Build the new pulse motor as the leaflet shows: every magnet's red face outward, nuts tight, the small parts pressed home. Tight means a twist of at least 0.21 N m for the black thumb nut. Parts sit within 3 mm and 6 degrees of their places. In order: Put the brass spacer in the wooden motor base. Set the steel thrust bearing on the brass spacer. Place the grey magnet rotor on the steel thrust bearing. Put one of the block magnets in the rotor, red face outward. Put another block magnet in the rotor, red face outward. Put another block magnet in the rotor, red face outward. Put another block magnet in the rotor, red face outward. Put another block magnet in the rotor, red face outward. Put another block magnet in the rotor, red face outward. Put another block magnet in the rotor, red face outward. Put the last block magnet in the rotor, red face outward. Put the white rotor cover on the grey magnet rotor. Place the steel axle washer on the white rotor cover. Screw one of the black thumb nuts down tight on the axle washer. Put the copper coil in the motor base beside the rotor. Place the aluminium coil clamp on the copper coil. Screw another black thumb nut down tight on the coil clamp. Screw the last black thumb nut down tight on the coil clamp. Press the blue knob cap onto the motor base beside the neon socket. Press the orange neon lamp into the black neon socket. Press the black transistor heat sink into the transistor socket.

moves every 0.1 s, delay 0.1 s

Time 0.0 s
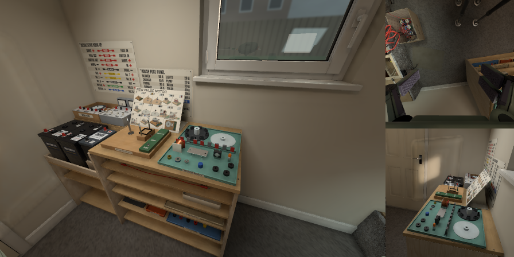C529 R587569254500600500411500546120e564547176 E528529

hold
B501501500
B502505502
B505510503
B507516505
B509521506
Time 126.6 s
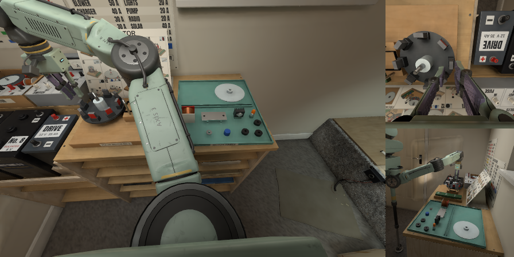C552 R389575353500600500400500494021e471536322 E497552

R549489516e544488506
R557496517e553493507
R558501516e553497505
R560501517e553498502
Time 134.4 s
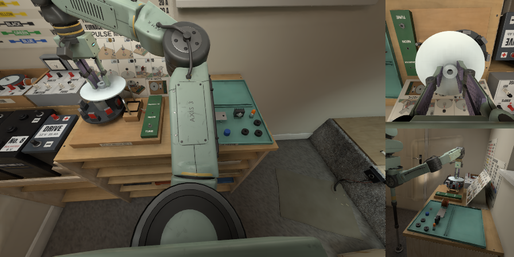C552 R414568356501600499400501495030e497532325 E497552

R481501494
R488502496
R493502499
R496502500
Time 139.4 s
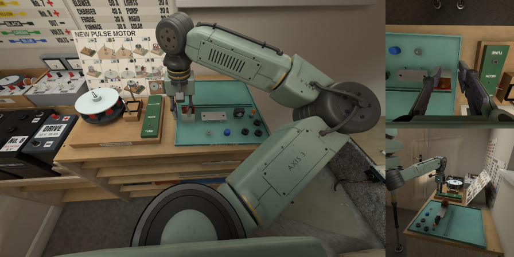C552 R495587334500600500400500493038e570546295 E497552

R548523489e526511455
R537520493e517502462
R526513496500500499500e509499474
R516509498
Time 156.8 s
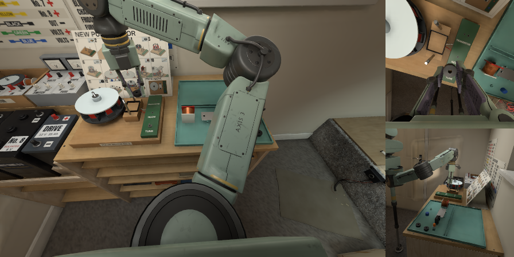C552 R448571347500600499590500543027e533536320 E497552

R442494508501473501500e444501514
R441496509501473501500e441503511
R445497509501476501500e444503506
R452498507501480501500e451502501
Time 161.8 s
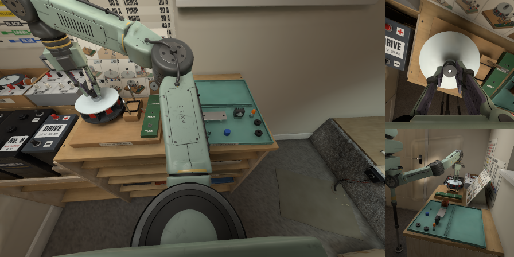C552 R406575353500600500595500532027e489539327 E497552

R500500502500558500500
R501500502500559501500e503490496
R501500502500560500500
R501500501500559500500
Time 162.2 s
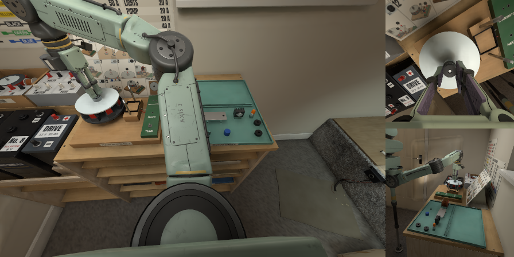C552 R406575353500600500585500447027e489535326 E497552

R501500501500559500500
R501500501500558500500
R501500501500557500500e499503502
R501500501500558499500
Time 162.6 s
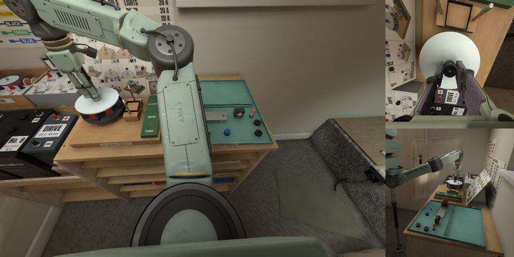C552 R406575353499600500512500401027e490533325 E497552

R501500501500558500500
R501500500500558500500e500501501
R501500500500558500500
R501500500500559500500e500502501
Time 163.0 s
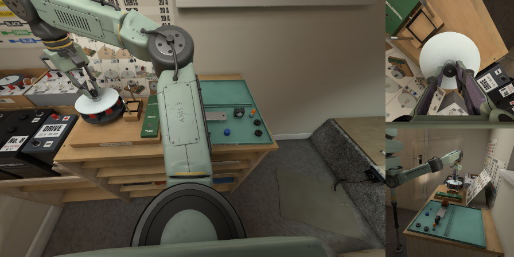C552 R406575354500600500432500427027e490534325 E497552

R501500499499559500500
R501499499499558500500
R501499499500557500500e500501501
R500499499500558500500
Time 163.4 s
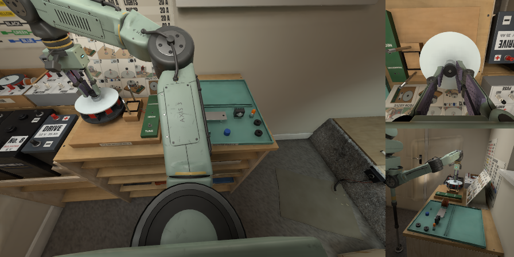C552 R406575353500600500400500507027e490533325 E497552

R500499499499558500500e499502501
R500499499500558500500
R501499499500559500500
R501500499500554500500
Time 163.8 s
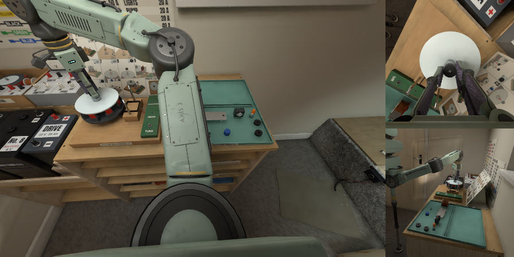C552 R406575353500600500442500581027e490534325 E497552

R501499499500534500500
R501499499500512500500
hold
hold
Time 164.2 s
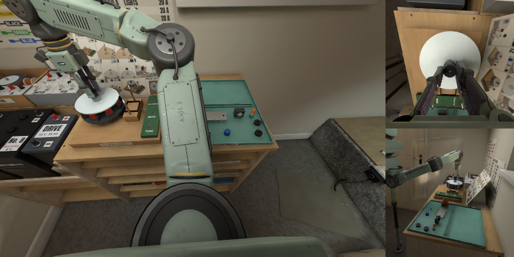C552 R406575353500600500490500600027e490532324 E497552

R500500500500500500500
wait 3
R500500500500500500514
R500500500500500500509
hold
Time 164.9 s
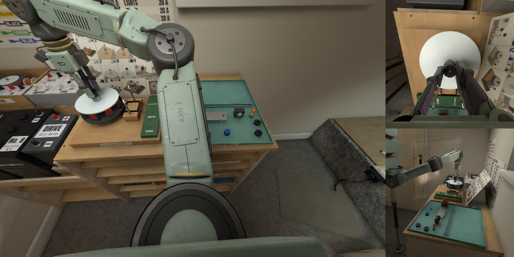C552 R406575353500600500491500600028e490532324 E497552

hold
R500500500500498500500
R500500500500479500500
R500500501500456500500e499509504
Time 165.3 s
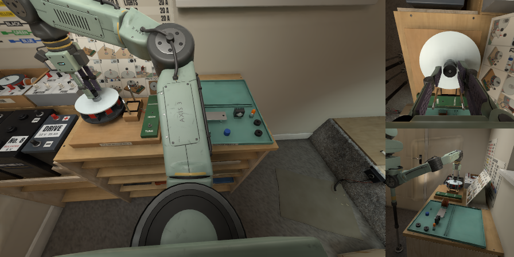C552 R406575353500600500490500599036e490532324 E497552

R500501501500444500500
R500500500500442500500e498510505
R501500500500442499500
R501500500500442499500e499508503
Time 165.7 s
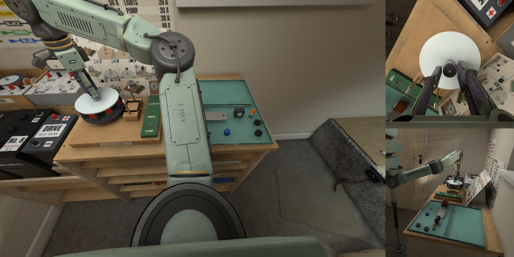C552 R406575353499600500424500565036e490537327 E497552

R500501500500441500500
R500500500500441500500e498508503
R500500499500441500500
R500499500500441500500e499506502
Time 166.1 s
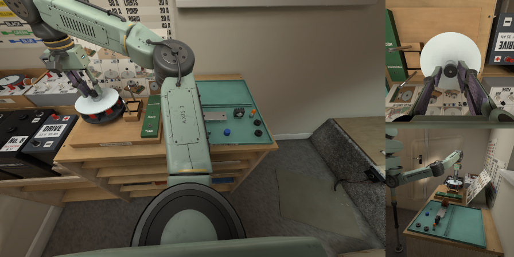C552 R406575353500600500401500483036e489541328 E497552

R500500500500441500500
R499500501501441500500e497506502
R499500500500441500500
R500500500500442500500e498504501
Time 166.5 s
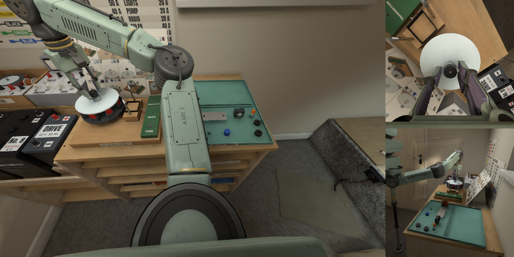C552 R406575353500600500451500413036e488544329 E497552

R500500500500441500500e502494498
R500500500501440500500
R500500500501443500500e499502501
R499501500500441500500
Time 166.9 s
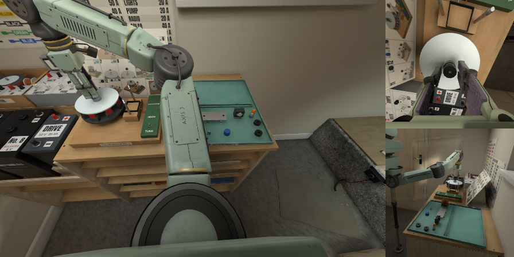C552 R406575353500600500536500407036e488544329 E497552

R499499500500441500500e499498499
R500499499500442499500e500494498
R501499499500443500500e501498500
R500501500500441500500
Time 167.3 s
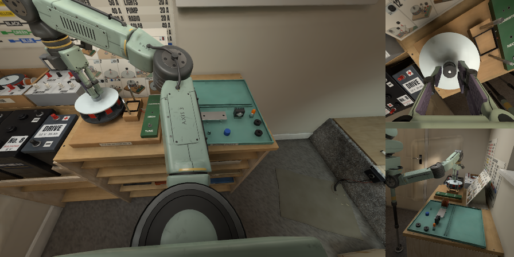C552 R406575353500600500595500469036e487544329 E497552

R500501500500442500500e499504501
R500500499500442500500e502494498
R500500499500441500500e502495498
R500500500500443500481
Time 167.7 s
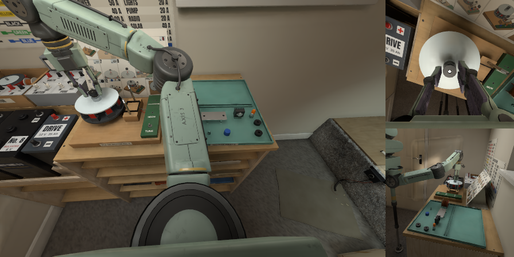C552 R406575353500600500584500554036e488544329 E497552

R500501500500461500500
R500500500500485500500
hold
hold
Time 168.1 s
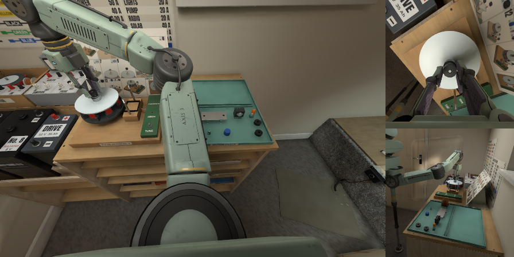C552 R406575353500600500541500591029e487546330 E497552

hold
hold
hold
R500499499500502500500
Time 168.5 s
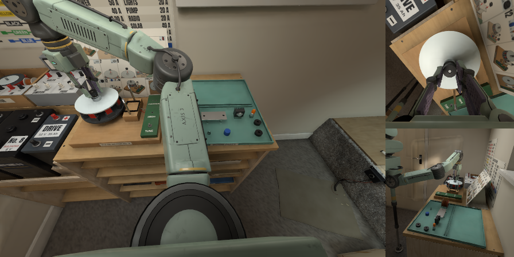C552 R406575353500600500541500591028e487546330 E497552

R500499500500519500500e502493498
R499499500500540500500
R499500500500552500500
R499500500500554500500e501493498
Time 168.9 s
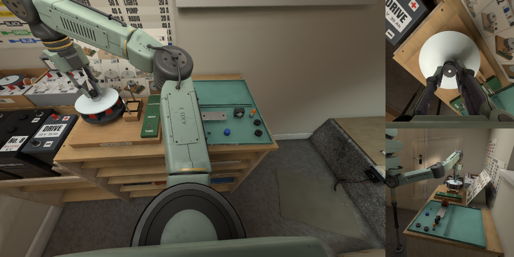C552 R406575353500600500566500575028e488544329 E497552

R499500501500555500500
R499499501500555500500e503491496
R500499501500556500500
R500499501501556500500e501492497
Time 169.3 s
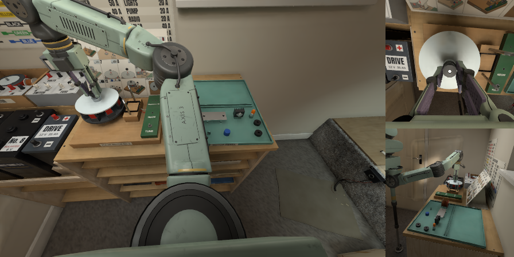C552 R406575353500600500600500503028e488541328 E497552

R500499501501555500500e502490496
R501499501500554500500
R501499502500555500500e502490496
R502500502500555500500
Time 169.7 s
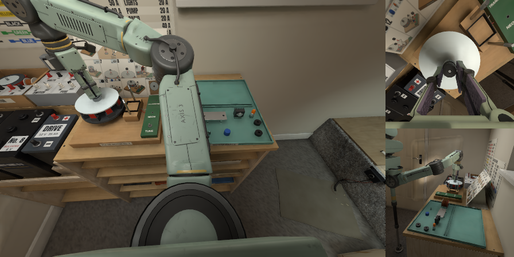C552 R406575353500600500569500428028e489538327 E497552

R502500501500554500500e501490496
R502500501500555500500
R502500500500556499500e500498499
R502500500500555499500
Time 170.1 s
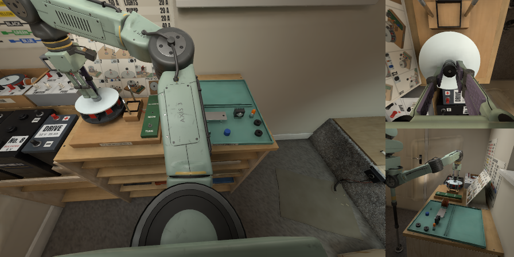C552 R406575353499600500494500400028e490534325 E497552

R502500500500555499500
R502500499500555500500e500502501
R502500499500556500500
R502500499499554500500e500502501
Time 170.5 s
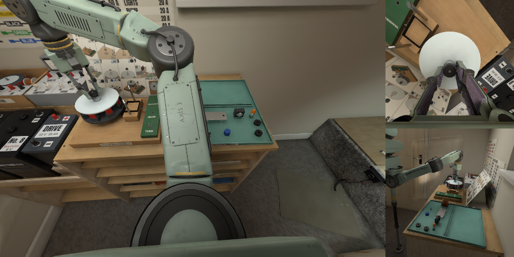C552 R406575353499600501422500438028e490534325 E497552

R501500499499554499500
R501500500499554500500
R501500499500555500500e501501501
R502500499500554500500
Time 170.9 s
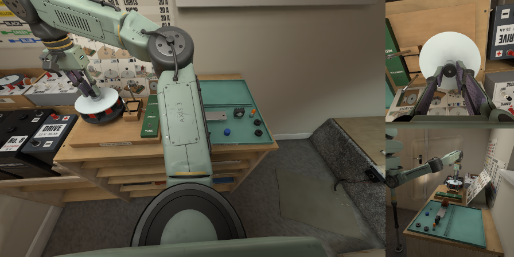C552 R406575353500600500401500516027e490534325 E497552

R501500499500555500500
R501499499499555500500e499502501
R501499499500554500500
R501500499500553500500
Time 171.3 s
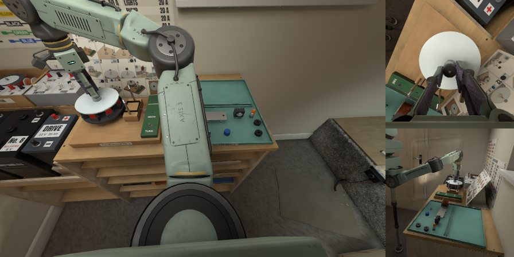C552 R406575353500600500445500583027e490534325 E497552

R500500500500537500500
R500499500500515500500
hold
hold
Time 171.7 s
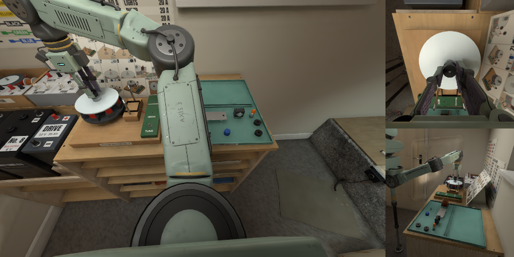C552 R406575353500600500494500600027e490533325 E497552

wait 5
R500498500500500500514
R500498500500500500509
hold
hold
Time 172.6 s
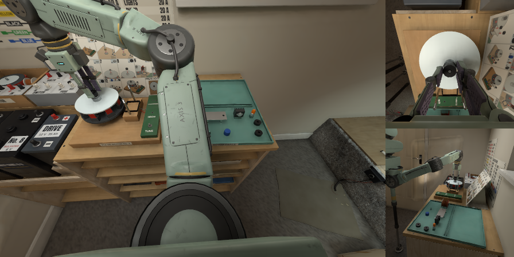C552 R406575353500600501495499600033e490533325 E497552

R500501500500490500500
R501500500500468500500e500505503
R501500500500449499500
R500501500500442499500e498509504
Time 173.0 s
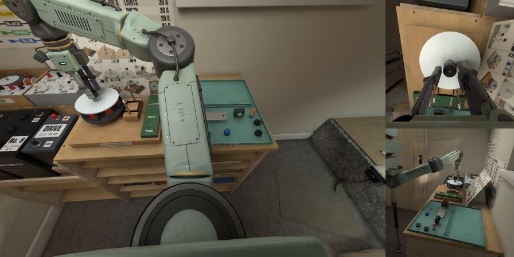C552 R406575353500600500474500596037e490534325 E497552

R500501500500442500500
R500500500500441500500e499509504
R500500501500442500500
R500500500500441500500e497507503
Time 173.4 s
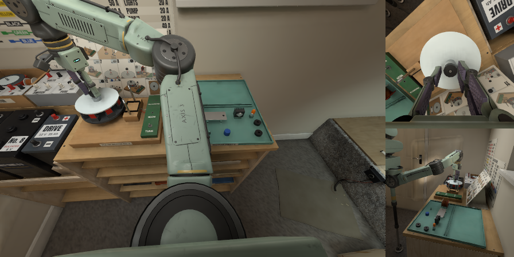C552 R406575353500600500409500542037e489538327 E497552

R500500500500441500500
R500500500500441499500
R499500500500442499500e497505501
R500501501500442500500
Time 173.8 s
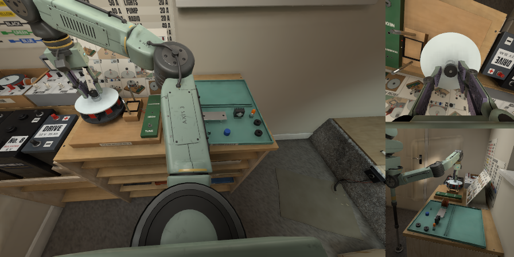C552 R406575353500600500411500455037e488543329 E497552

R500500501500441500500
R500500500500441500500e498507502
R500500499500442500500e501497499
R500500499500442500500e502493498
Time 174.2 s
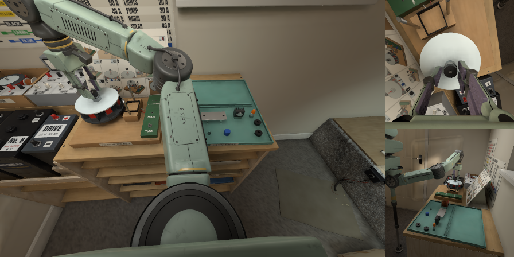C552 R406575354500600500478500402037e487545329 E497552

R500500500500442500500
R499501500500442500500e499504501
R499501500500442500500e500501500
R500499499500442500500e502495498
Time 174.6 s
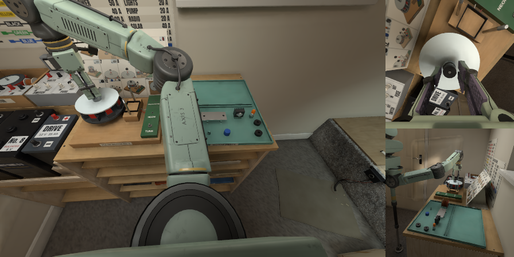C552 R406575353500600500562500422037e487545329 E497552

R500499499500442500500
R500500500500441500500e499504501
R500501500500442500500e500503501
R500500500500442500500e501496499
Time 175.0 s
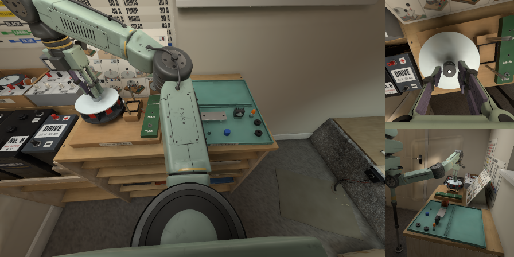C552 R406575353500600500600500499037e487545329 E497552

R500499500500442500500e502494498
R500499500500443500500
R500500501500451500480e498506502
R500501500500473500500
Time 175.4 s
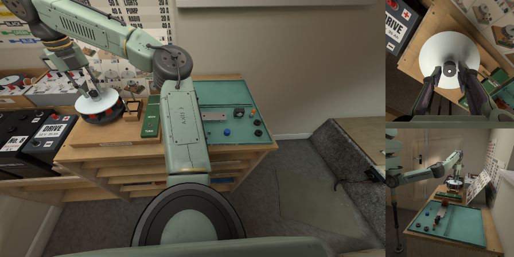C552 R406575353500600500565500576037e487544329 E497552

R500500500500491500500
hold
hold
hold
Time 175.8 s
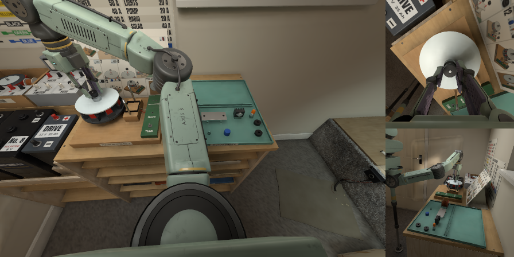C552 R406575353500600500544500590028e487546330 E497552

hold
hold
R500500501500510500500
R500500501500532500500e502494498
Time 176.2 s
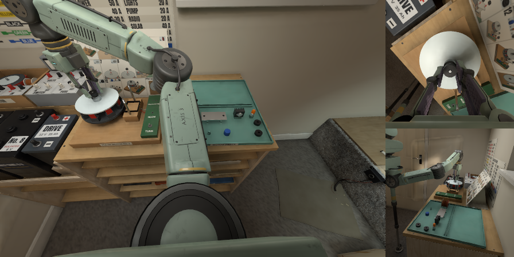C552 R406575353500600500544500590027e487546330 E497552

R500500501500551500500
R500499501500559500500e503492497
R500499501500559500500
R500499501500558500500e503492497
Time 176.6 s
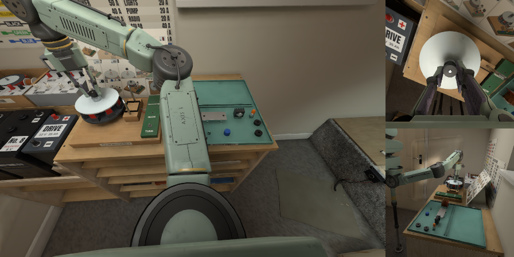C552 R406575353500600500590500544027e488543329 E497552

R501499501501559500500
R501499501501560500500e503491497
R501499501500560500500
R501500501500559500500e502489495
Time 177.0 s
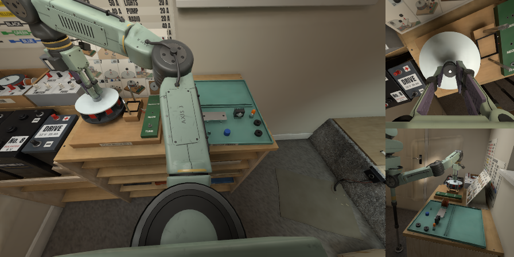C552 R406575353500600500591500459027e488540328 E497552

R501500501500558500500
R501500501500559500500e502489495
R501500500500560500500
R501500500500558500500
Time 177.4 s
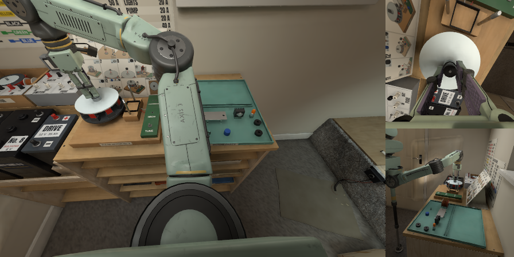C552 R406575353500600500525500403027e489535326 E497552

R501500500500558500500e501499500
R501500500500560500500
R501500500500558500500e500501501
R501500500500558500500
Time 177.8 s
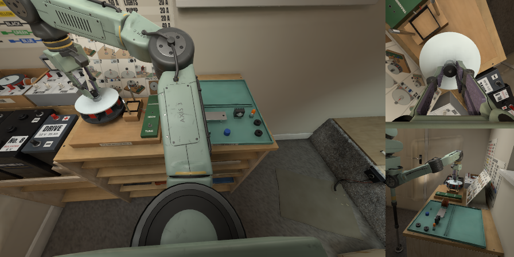C552 R406575353500600500441500419027e490534325 E497552

R501500500500558500500
R500500500500559500500e499500500
R500500500500559500500
R500500500500559500500
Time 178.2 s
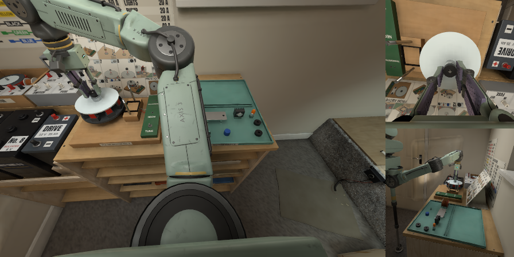C552 R406575353500600500400500494027e490534325 E497552

R500500500500559500500e499501501
R500500500500559500500
R500500500500558500500e500493496
R500500500500558500500
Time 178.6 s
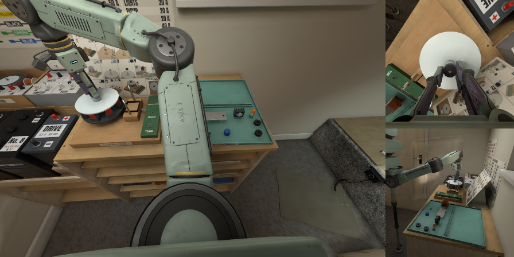C552 R406576353500600500433500574027e490534325 E497552

R500500500500549500500
R500500501500526500500e501493496
hold
R500500501500501500500
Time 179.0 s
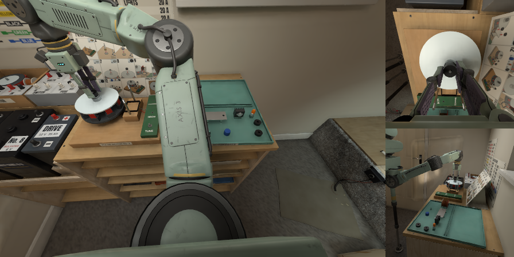C552 R406575353500600500493500600027e490530323 E497552

hold
hold
R500500501500499500515
R500500501500499500509
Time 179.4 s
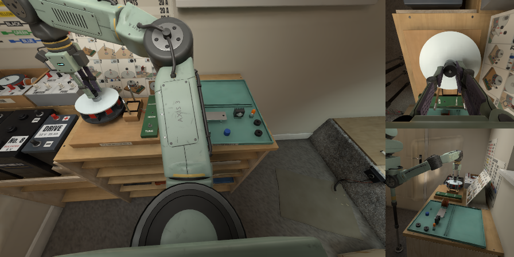C552 R406575353500600500495500600027e490530323 E497552

hold
hold
R500500499500491500500
R500500499500469500500
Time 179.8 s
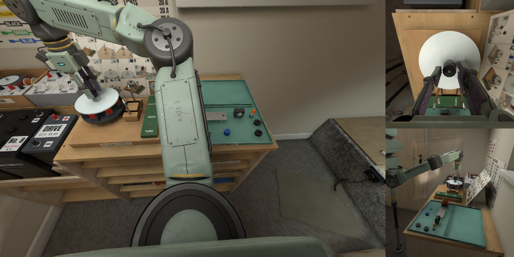C552 R406575353500600500494500600036e490530323 E497552

R500500500500450500500e501510505
R500500500500443500500
R500500500500443500500e499510505
R501500500500441500500
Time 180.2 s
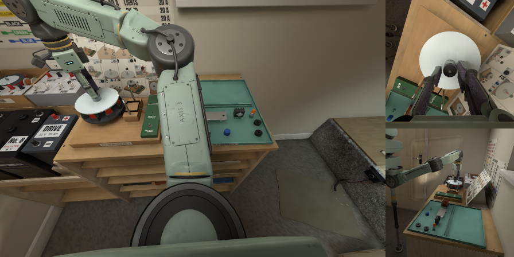C552 R406575353500600500436500577036e490534325 E497552

R500500500500442500500e498509504
R500500500500442499500
R499500500500442499500e497509503
R500501500500442500500
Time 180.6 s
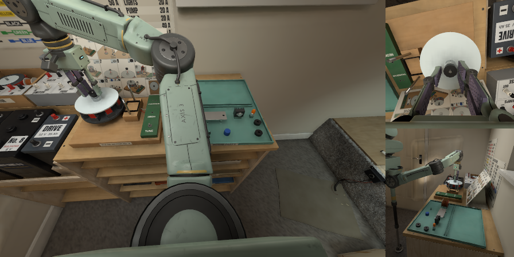C552 R406575353500600500400500500036e489538327 E497552

R500501501500443500500e499508503
R500500501500442500500
R500499500500443500500e498506502
R500500500500443500500
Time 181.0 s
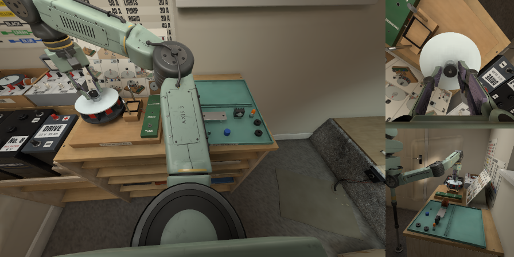C552 R406575353500600500436500423036e488542329 E497552

R500500500501443500500e498506502
R500500500500442500500
R500500501500443500500e499503501
R500501500500443500500e501495499
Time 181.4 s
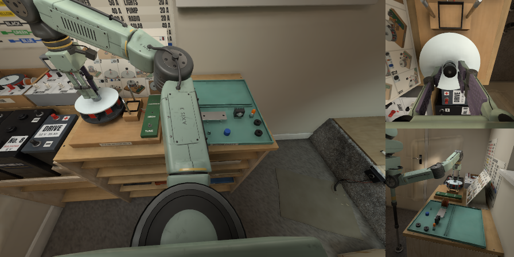C552 R406575354500600500518500402036e488545330 E497552

R500500499501443500500e501495499
R499499499501443500500
R499500500500442500500e498505501
R499501500500441500500e500496499
